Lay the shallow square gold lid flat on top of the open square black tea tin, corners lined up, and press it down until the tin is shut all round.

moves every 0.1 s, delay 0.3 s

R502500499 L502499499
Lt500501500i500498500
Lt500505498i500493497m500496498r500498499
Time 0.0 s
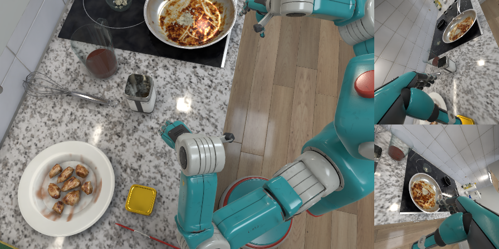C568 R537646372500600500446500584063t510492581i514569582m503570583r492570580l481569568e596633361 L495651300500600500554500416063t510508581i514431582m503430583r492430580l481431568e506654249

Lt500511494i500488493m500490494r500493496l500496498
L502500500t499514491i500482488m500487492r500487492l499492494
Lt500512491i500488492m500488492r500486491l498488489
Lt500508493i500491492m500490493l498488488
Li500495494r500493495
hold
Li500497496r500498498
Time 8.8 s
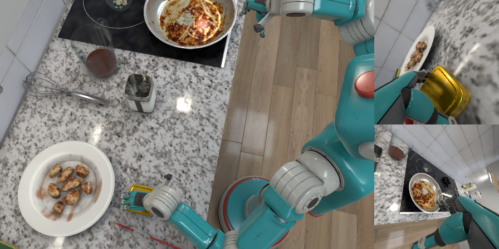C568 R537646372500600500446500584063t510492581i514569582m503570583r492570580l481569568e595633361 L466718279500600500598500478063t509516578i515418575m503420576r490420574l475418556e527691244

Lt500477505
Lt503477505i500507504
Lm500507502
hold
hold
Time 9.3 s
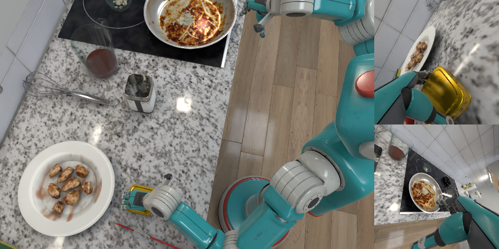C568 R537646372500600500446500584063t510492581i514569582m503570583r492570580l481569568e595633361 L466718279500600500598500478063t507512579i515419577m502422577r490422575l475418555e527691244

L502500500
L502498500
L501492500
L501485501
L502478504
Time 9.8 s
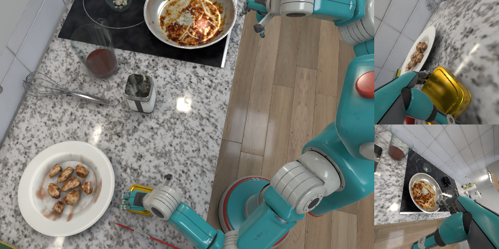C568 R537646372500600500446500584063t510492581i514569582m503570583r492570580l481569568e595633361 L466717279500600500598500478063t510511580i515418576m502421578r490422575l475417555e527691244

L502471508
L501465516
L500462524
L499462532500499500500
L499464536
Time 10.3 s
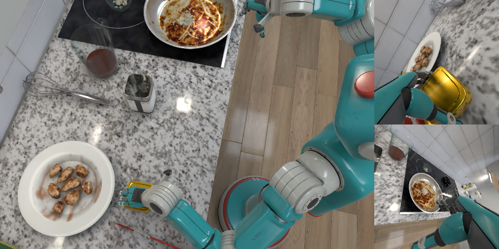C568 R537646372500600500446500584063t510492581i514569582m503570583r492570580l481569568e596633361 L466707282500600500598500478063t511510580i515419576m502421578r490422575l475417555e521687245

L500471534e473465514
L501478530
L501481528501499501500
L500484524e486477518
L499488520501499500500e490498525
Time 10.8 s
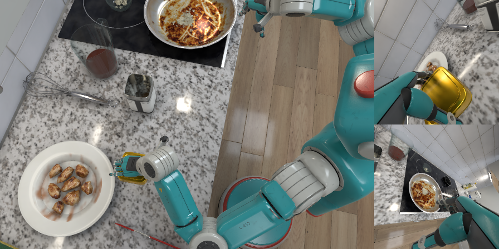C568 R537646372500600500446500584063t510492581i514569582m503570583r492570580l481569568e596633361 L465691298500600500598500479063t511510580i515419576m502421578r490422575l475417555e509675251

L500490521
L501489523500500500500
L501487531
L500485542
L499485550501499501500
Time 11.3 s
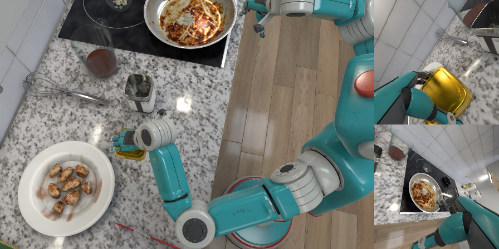C568 R537646372500600500446500584063t510492581i514569582m503570583r492570580l481569568e596633361 L464683312500600500598500481063t511510580i515419576m502421578r490422575l475417555e502668264

L499486552
L500490550
L500493547500499500500
L499496539
L500499529
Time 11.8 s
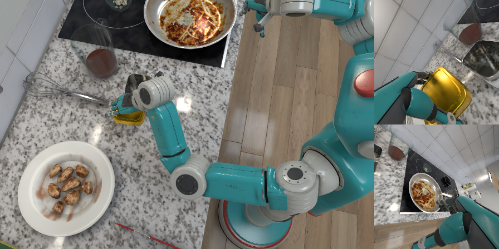C568 R537646372500600500446500584063t510492581i514569582m503570583r492570580l481569568e596633361 L462677333500600500598500482063t511510580i515419576m502421578r490422575l475417555e502667287

L502500516
L503500505
hold
hold
hold
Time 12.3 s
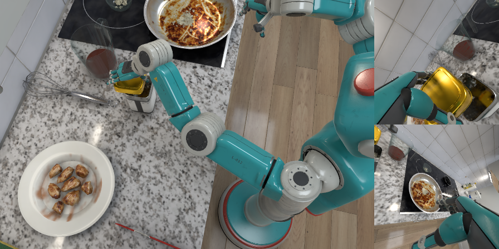C568 R537646372500600500446500584063t510492581i514569582m503570583r492570580l481569568e596633361 L461675352500600500598500483063t511510580i515419576m502421578r490422575l475417555e508658306

hold
hold
L504500497
hold
L504500497
hold
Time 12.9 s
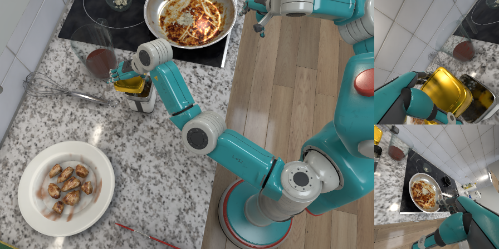C568 R537646372500600500446500584063t510492581i514569582m503570583r492570580l481569568e596633361 L461675352500600500598500483063t511510580i515419576m502421578r490422575l475417555e508658306

hold
L508507505501501503500
L512516510502502505500
L512521509503502505500
L509521505503501505500
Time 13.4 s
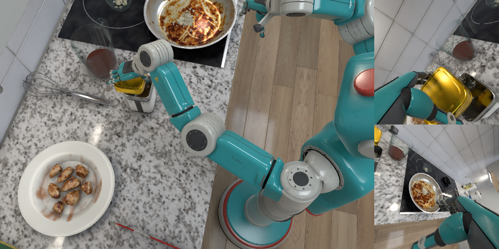C568 R537646372500600500446500584063t510492581i514569582m503570583r492570580l481569568e596633361 L462677353499600501598501482063t511510580i515419576m502421578r490422575l475417555e508660306

L505517502
L503511500
L503507499
L502505498
L500504497
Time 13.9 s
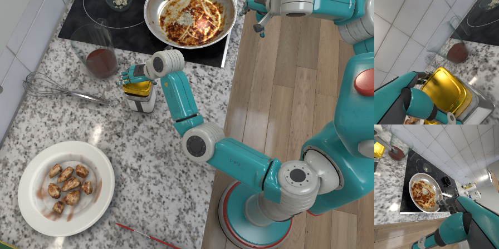C568 R537646372500600500446500584063t510492581i514569582m503570583r492570580l481569568e596633361 L465686356492600504598508481063t511510580i515419576m502421578r490422575l475417555e509668304

L499503496
L500503496502500498500
L501503497503500496500
L502504498504500494500
L502504499505501493500
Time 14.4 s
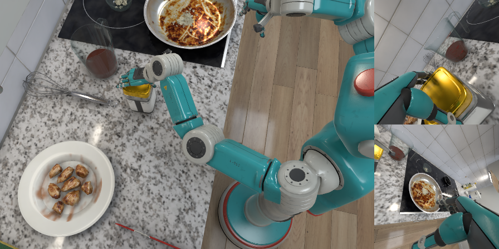C568 R537646372500600500446500584063t510492581i514569582m503570583r492570580l481569568e596633361 L464689356493600505598507481063t512510580i515419576m502421578r490422575l475417555e508669303

L503505499
L503507498
L503507499
L502506499
L502509499
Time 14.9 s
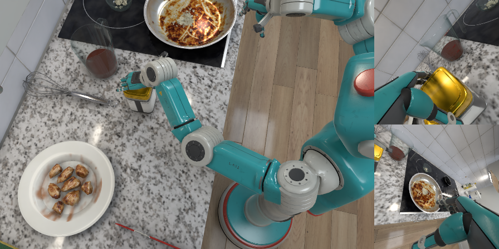C568 R537646372500600500446500584063t510492581i514569582m503570583r492570580l481569568e596633361 L464692356502599511598500480063t512510580i515419576m502421578r490422575l475417555e508670302

L502511499
hold
Lt503480504
hold
Lt503485503i500505503
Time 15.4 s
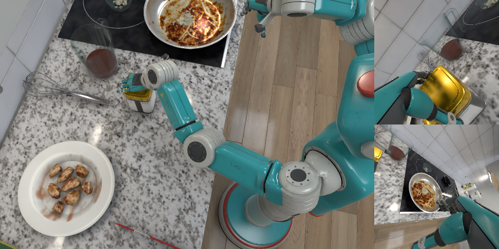C568 R537646372500600500446500584063t510492581i514569582m503570583r492570580l481569568e595633361 L464693356501599512598502480063t512509580i516417575m502420577r490421574l475417555e509671302

Lt502489503i500504502m500506502r501507503
L502502499t500496502i500501501m500502501r500502501
L502496499t499501500i500499500m500499500r500499499
L502495500500499499500t499503498i500497498m500497498r500497498
Lt499504497i500495496m500494496r500494496
L503496497t498510492i499490490m500493494r501492494l502499499
L503495497t497510492i498495494l503499499
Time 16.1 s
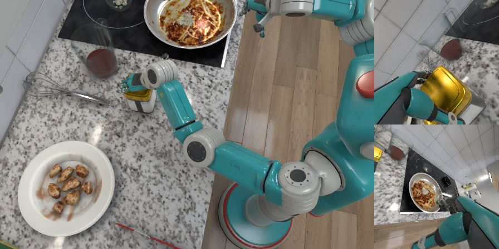C568 R537646373500600500446500584063t510492581i514569582m503570583r492570580l481569568e595633361 L464693356501599511598501480063t514511580i516417575m502420577r489421575l475417555e508671303

L503490498t498508493i498499497r502497497l504499499
L503483498t498504497i499502500l503500500
L505473497i500501500
L507464495i500500499
L512459490t500501499i500499498
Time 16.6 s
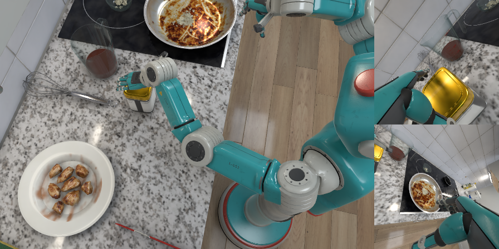C568 R537646372500600500446500584063t510492581i514569582m503570583r492570580l481569568e596633361 L464690356502599511598500481063t511522571i514411570m502412571r491412568l477417554e508670303

L516459486i500499497
L518468485
L516480487i500500498
L511491491
hold
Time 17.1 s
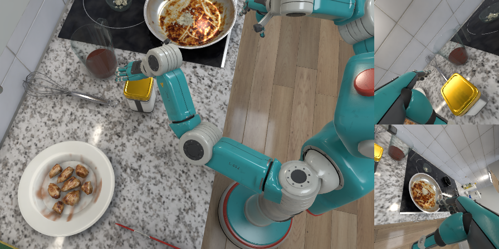C568 R537646372500600500446500584063t510492581i514569582m503570583r492570580l481569568e596633361 L469671352502599511598501481063t510524570i514413572m502412571r492412568l479417554e506663301

hold
hold
hold
hold
L501499500
L501499501
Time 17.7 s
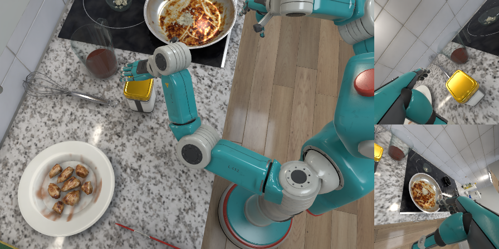C568 R537646372500600500446500584063t510492581i514569582m503570583r492570580l481569568e596633361 L472667349502599511598500481063t510525570i514413570m502412571r492412568l479417554e505663300

hold
hold
hold
hold
hold
hold
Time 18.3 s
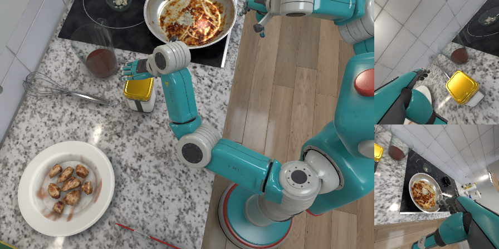C568 R537646372500600500446500584063t510492581i514569582m503570583r492570580l481569568e596633361 L472667349502599511598500481063t510525570i514413570m502412571r492412568l479417554e506663301

hold
hold
hold
hold
hold
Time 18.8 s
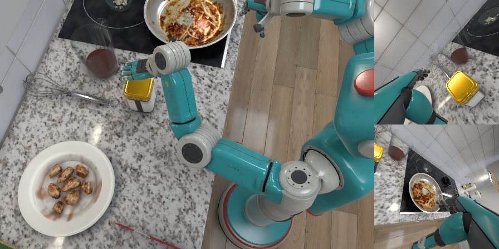C568 R537646372500600500446500584063t510492581i514569582m503570583r492570580l481569568e596633361 L472667349502599511598500481063t510525570i514413570m502412571r492412568l479417554e506663300

done
